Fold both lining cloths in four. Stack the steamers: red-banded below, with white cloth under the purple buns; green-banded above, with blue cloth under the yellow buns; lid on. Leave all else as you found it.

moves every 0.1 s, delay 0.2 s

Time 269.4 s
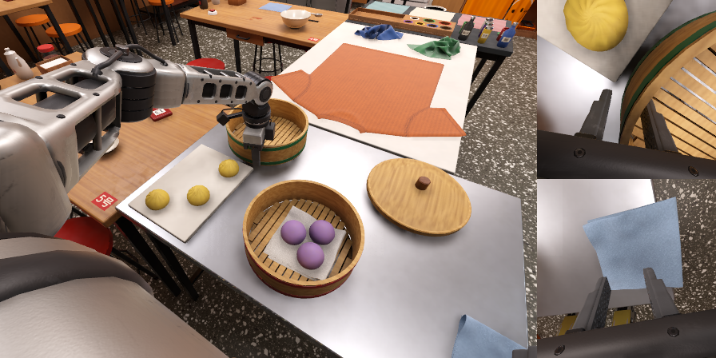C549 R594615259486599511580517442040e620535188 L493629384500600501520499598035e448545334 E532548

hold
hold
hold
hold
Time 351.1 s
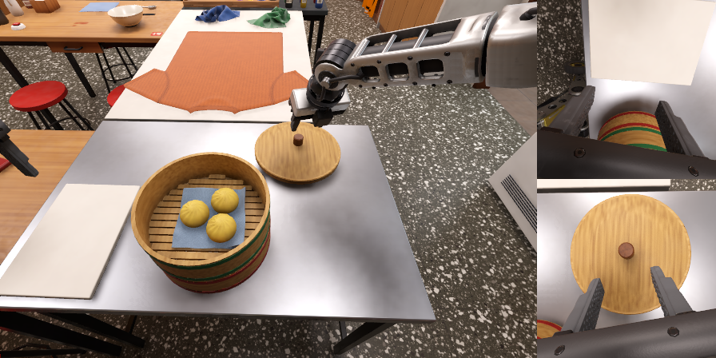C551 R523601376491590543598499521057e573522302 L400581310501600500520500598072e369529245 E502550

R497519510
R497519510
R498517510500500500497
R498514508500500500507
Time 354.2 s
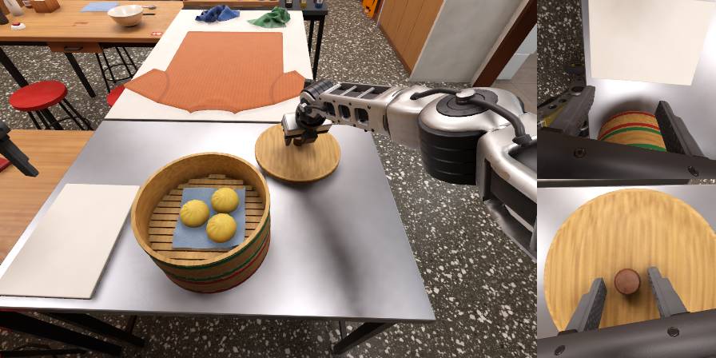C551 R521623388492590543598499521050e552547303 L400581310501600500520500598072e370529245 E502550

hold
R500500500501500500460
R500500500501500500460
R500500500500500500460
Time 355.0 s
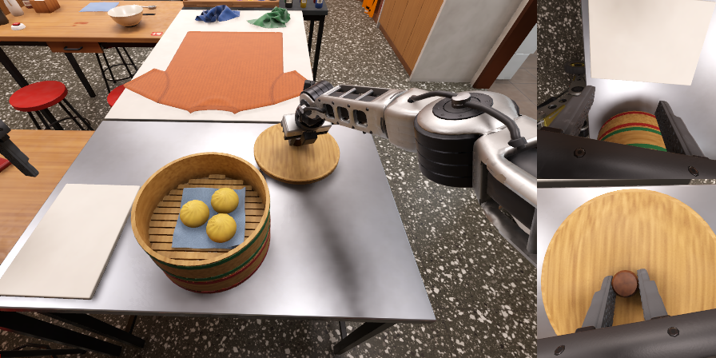C551 R521624388491590544598499521027e552547303 L400581310501600500520500598072e369529245 E502550

hold
R500496500
R500492499
R501487499
R500484498
R501481498
R500480497
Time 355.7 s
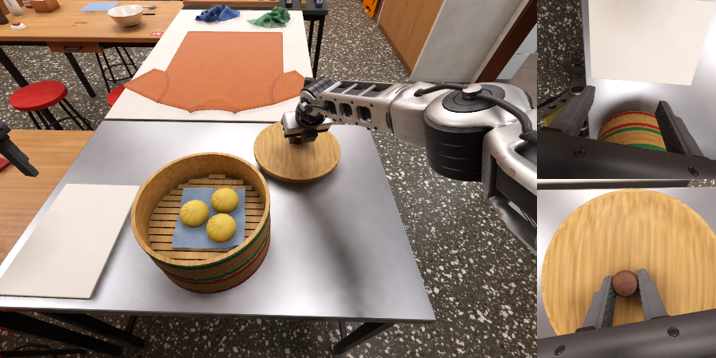C551 R521621387491590544598499521027e555544303 L400581310501600500520500598072e369529245 E502550

R501481497
R500483498
R500486499
R499489498
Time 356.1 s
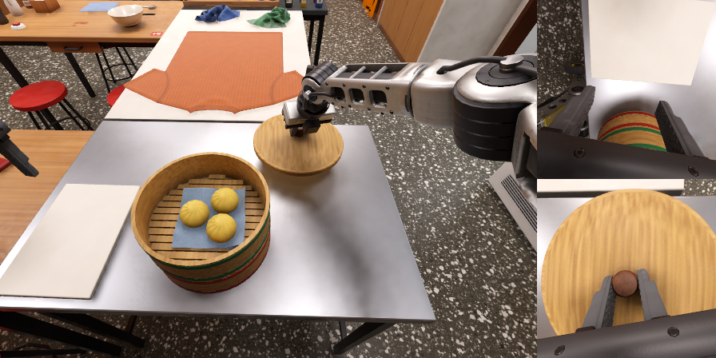C551 R521613386491590544598499521027e560538304 L400581310501600500520500598072e369529245 E502550

hold
hold
hold
R500492500
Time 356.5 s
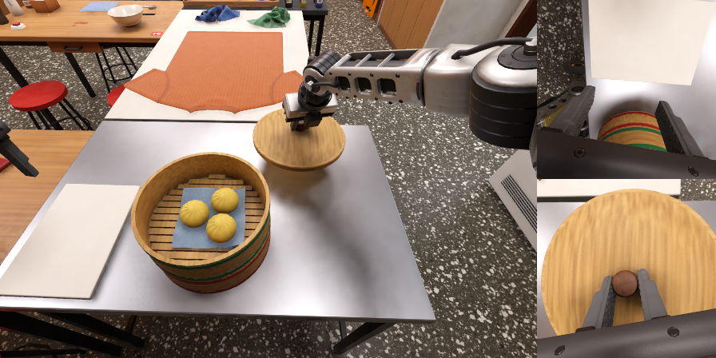C551 R521609386491590544598499521027e562534304 L400581310501600500520500598072e370529245 E502550

R499484499500499500500
R498476497
R496473494500499500500
R495470492500499500500
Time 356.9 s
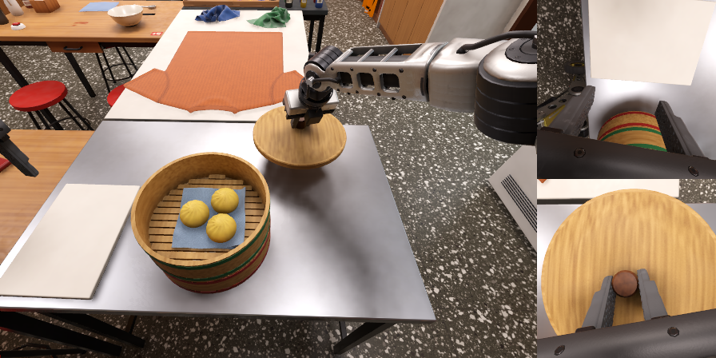C551 R521605386491590544598499521027e563532304 L400581310501600500520500598072e369529245 E502550

R493471490500498500500
R491472488500498500500e505477498
R490474487500497500500
R487475483500496500500
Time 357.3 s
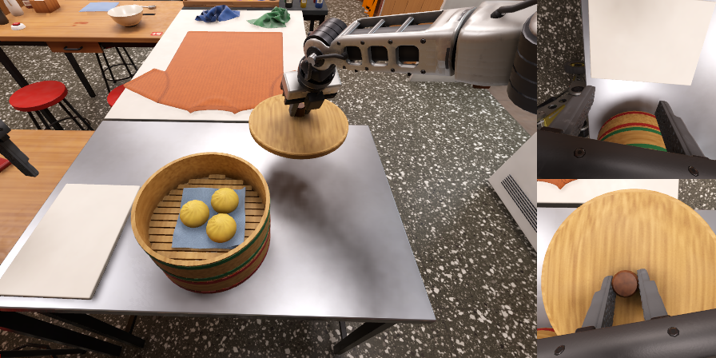C551 R518593382490590543597499523027e566524304 L400581310501600500520500598072e369529245 E502550

R484475479500494500500
R482478476500494500500
R480482474500494500500
R479489473500494500500
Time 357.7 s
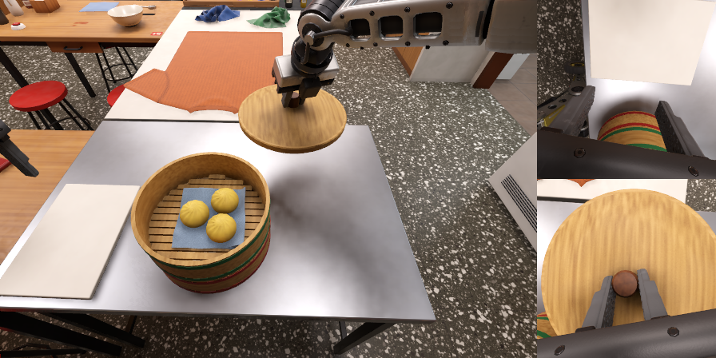C551 R513582375488589543596499529027e569515302 L400581310501600500520500598072e369529245 E502550

R479494473499494500500
R479497472499493500500
R478497472500493500500
R477498471500494501500
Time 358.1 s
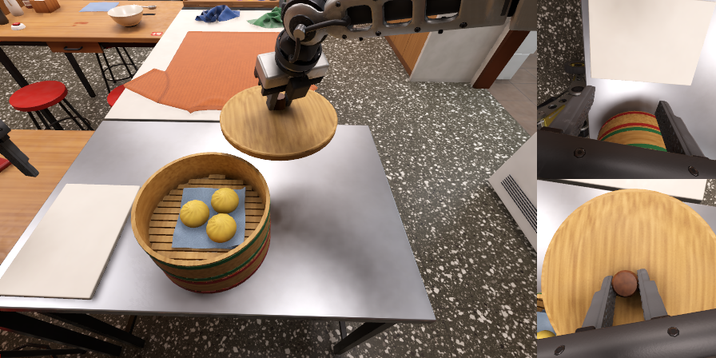C551 R504577364484590541593499538027e570509301 L400581310501600500520500598072e370529245 E502550

R476499469500494501500e491491499
R477499470500494500500e490489498
R477499471500494500500
R478499471500494500500
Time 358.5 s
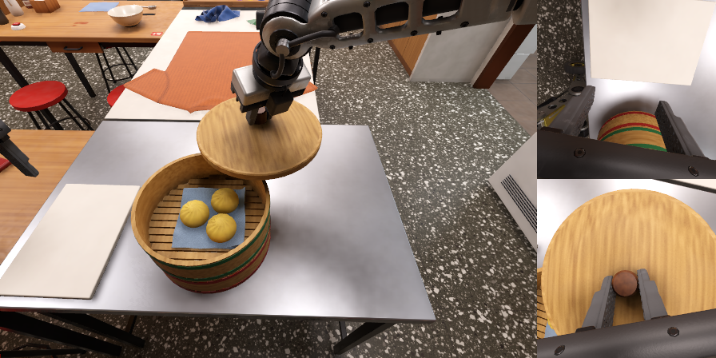C551 R494577351480590540589500546027e567506300 L400581310501600500520500598072e369529245 E502550

R479499472500494500500
R479500472500494500500
R478501472499494500500
R479502472499494500500
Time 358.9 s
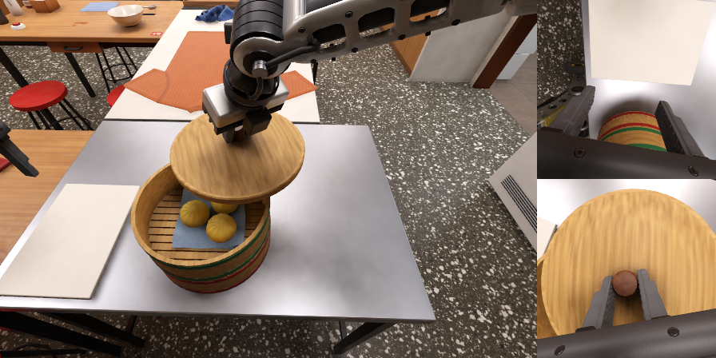C551 R484576338476589538584499554027e563503300 L400581310501600500520500598072e369529245 E502550

R480503474500494500500
R483504478500494500500
R485504481500494500500
R488506485500496501500
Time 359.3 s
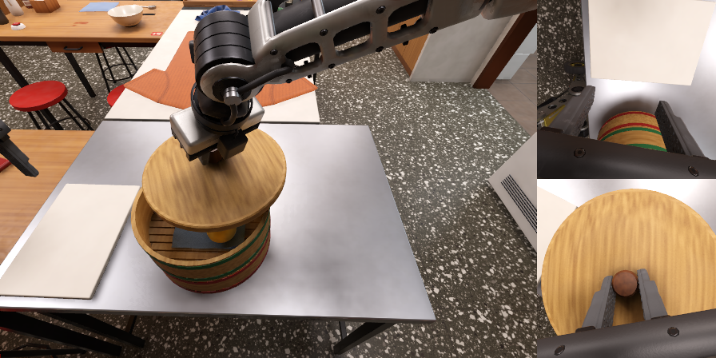C551 R475578327473590535579499562027e556502300 L400581310501600500520500598072e370529245 E502550

R492507489500498501500
R495507493500499500500
R497505496
R499503498e496498499
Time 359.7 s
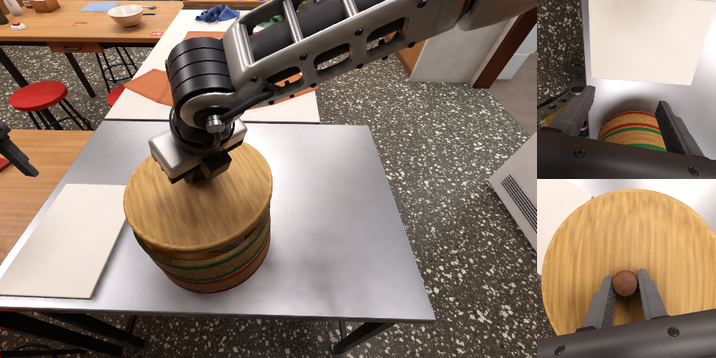C551 R470580320471590533575500566027e552503300 L400581310501600500520500598072e370529245 E502550

hold
R500499500500499500500
hold
hold
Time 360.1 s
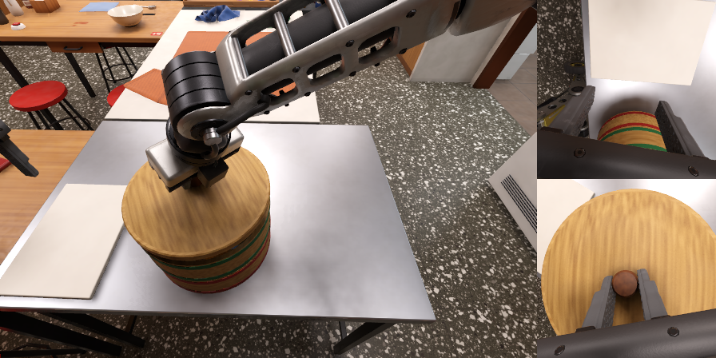C551 R469582319471590533575500567027e551503300 L400581310501600500520500598072e370529245 E502550

R500500500
R500501500
R500502500
R500503500
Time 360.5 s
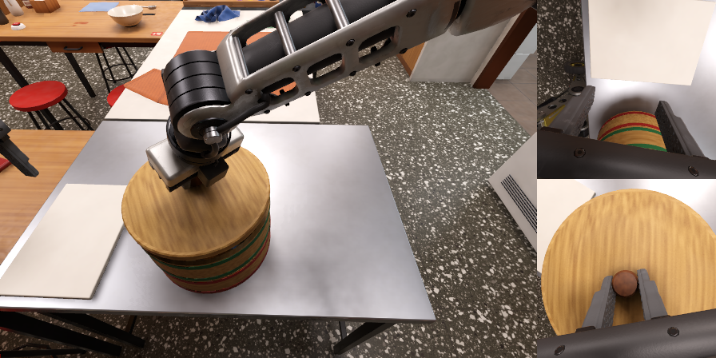C551 R469582319470590533574500567027e551503300 L400581310501600500520500598072e370529245 E502550

R500503500
R500503500
R500503500
R500504500
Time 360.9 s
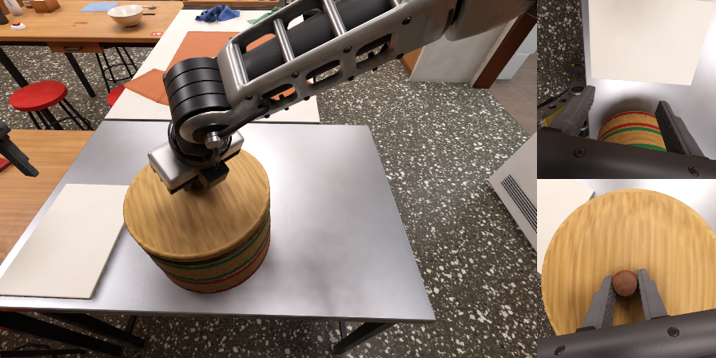C551 R469584319470590533574500567027e550504300 L400581310501600500520500598072e370529245 E502550

R500504500
R500504500
R500504500
R500504500
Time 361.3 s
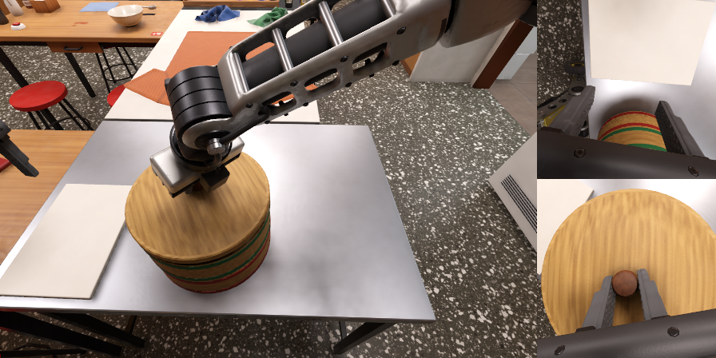C551 R469585319470590533574500567027e550505301 L400581310501600500520500598072e370529245 E502550

R500504500
R500504500
R500504500
R500505500
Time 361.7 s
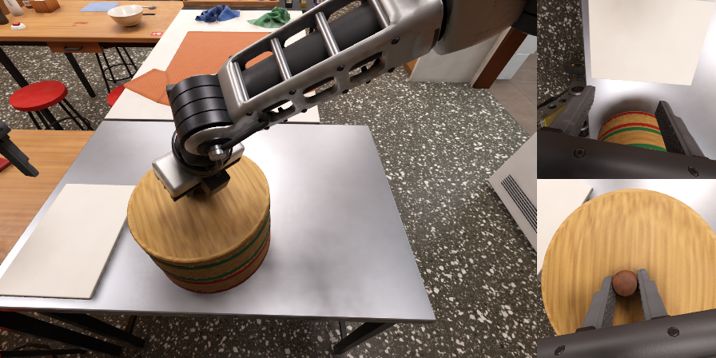C551 R469588319470590533574500567027e550506301 L400581310501600500520500598072e370529245 E502550

R500507500
R500500500
hold
hold
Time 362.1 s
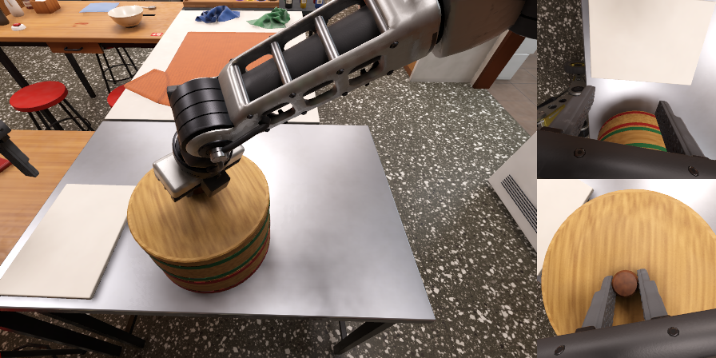C551 R468588320470589533574500567027e549507302 L400581310501600500520500598072e369529245 E502550

hold
hold
hold
R501500500500500500528
hold
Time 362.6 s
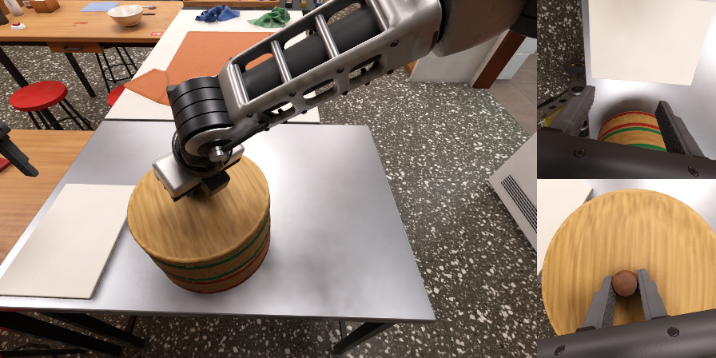C551 R468588319470589533574500567027e550507301 L400581310501600500520500598072e369529245 E502550

hold
hold
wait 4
R500495498500500500505
R501489497
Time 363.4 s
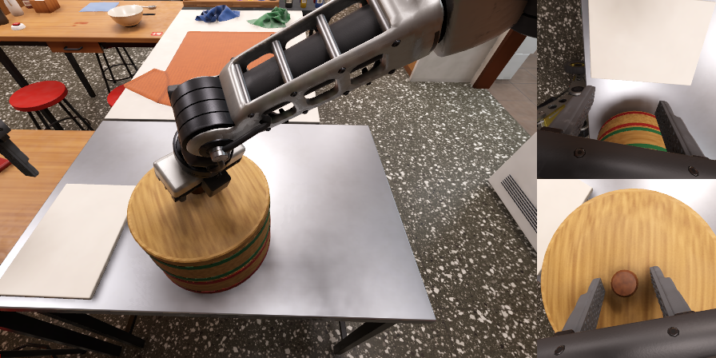C551 R469588319470589533574500567055e550507301 L400581310501600500520500598072e369529245 E502550

R503484495
R505480494500500499504
R506479493
R508482493
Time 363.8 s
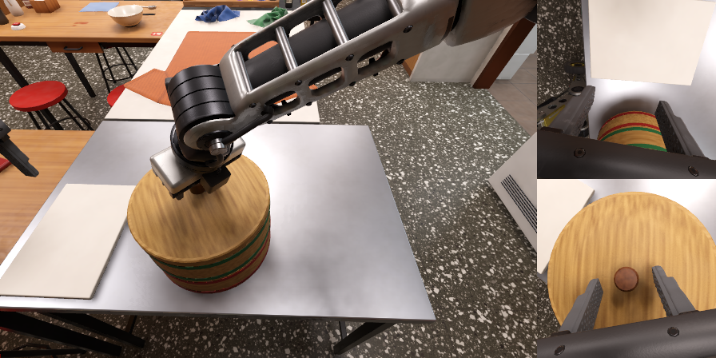C551 R469584318470589533574500567060e551504301 L400581310501600500520500598072e370529245 E502550

R509488493500501500500
R511493493500502500504
R514496493500504500500
R517497494500504500500
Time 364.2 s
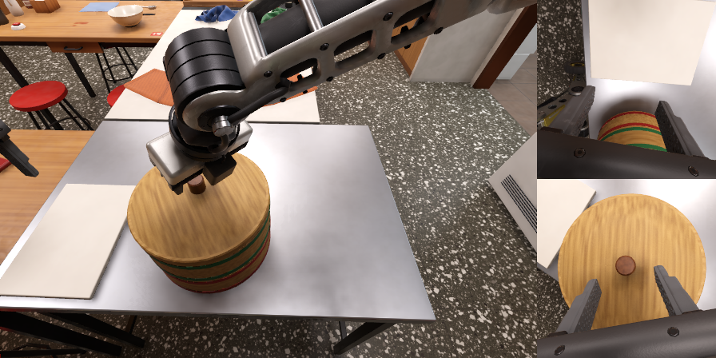C551 R473576315471590534574499567064e555499299 L400581310501600500520500598072e369529245 E502550

R521498495500504500500e516492495
R525498497500505500504e520493495
R529498497499505500500e525494494
R533499498499504500500e528494492
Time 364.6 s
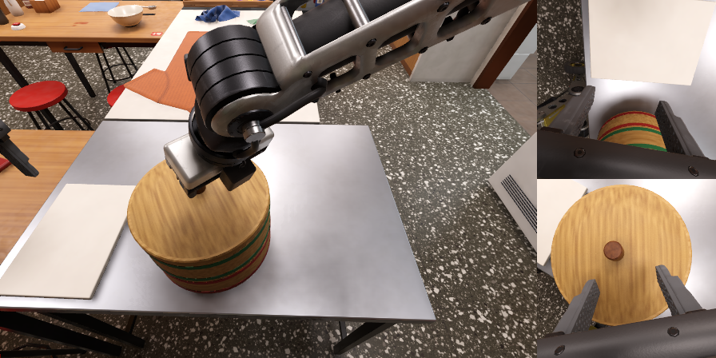C551 R480574312473589535578499562068e561496297 L400581310501600500520500598072e370529245 E502550

R536499499500504500500e532495490
R539499500500504500504
R543499500500505499500
R545500501500505499500
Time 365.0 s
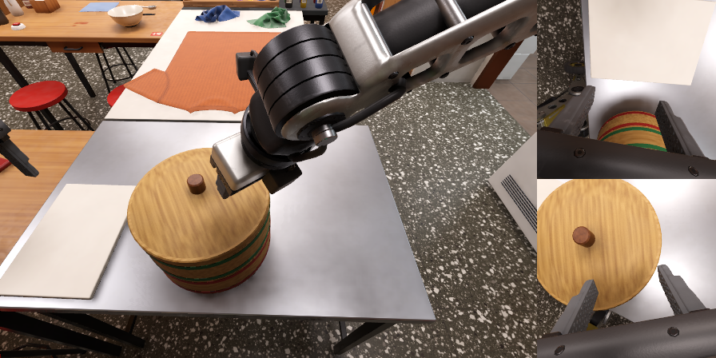C551 R494574311475589537582500557072e573494294 L400581310501600500520500598072e370529245 E502550

R548500501500504500500e545503476
R550500502500504500503
R550499502500504500500
R547500502500504499500
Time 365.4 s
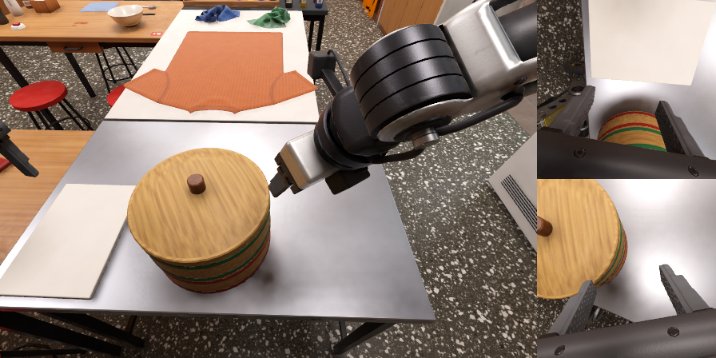C551 R513573311477589538586500551076e592495285 L400581310501600500520500598072e370529245 E502550

R539500502499503499500
R529500502500502499500
R515501501500502500500
R505501500500501500504
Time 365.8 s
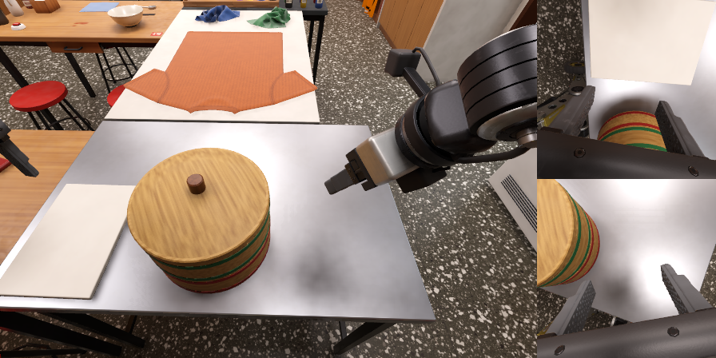C551 R533573312479590539588500547079e610501271 L400581310501600500520500598072e369529245 E502550

hold
R500500500500500499497
hold
hold
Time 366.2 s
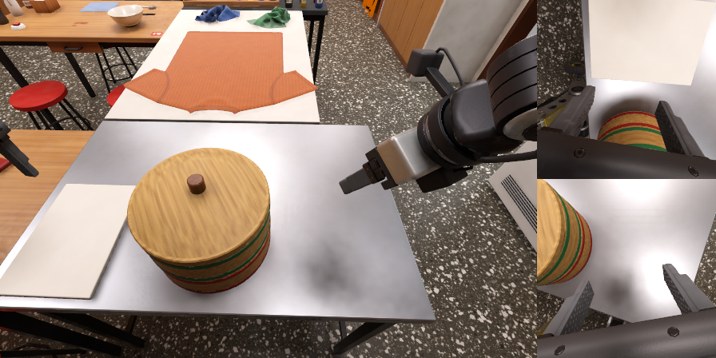C551 R537573312480589540589500546083e614503268 L400581310501600500519500598072e370529245 E502550

hold
hold
hold
hold
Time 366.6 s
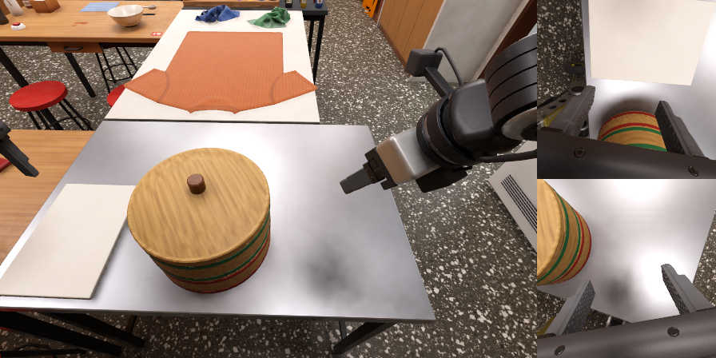C551 R537573312480590540589499546080e613502268 L400581310501600500520500598072e370529245 E502550

hold
hold
hold
hold
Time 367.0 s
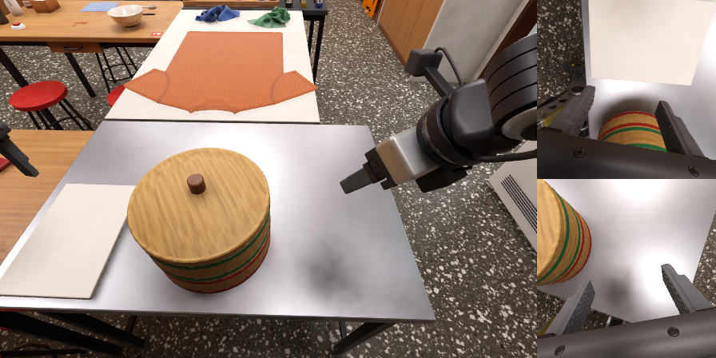C551 R537573312480590540589499546080e613502268 L400581310501600500520500598072e370529245 E502550

hold
hold
hold
hold
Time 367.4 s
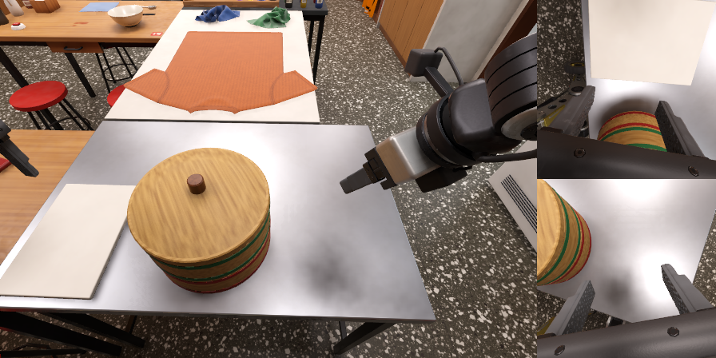C551 R537573312480590540589499546080e613502268 L400581310501600500520500598072e369529245 E502550

done
